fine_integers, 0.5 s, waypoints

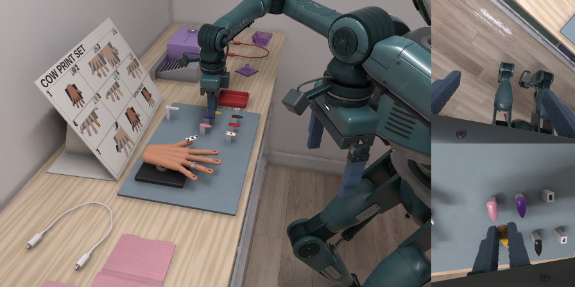R 460 -272 88, 0 0 -100, -33 -94 0, 13. L 367 218 277, 0 0 -100, 0 -100 0, 110. Base. Camera 635 644 666, -16 -78 -60, -98 19 1
46037,-27184,8771,-30961,5228,21,1330,36687,21828,27699,-31416,-17,-6,11000,0,0,0

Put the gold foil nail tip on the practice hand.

45543,-17470,8718,-31184,3736,-15,920,36696,21856,27686,-31420,-19,-4,11000,1,2,0
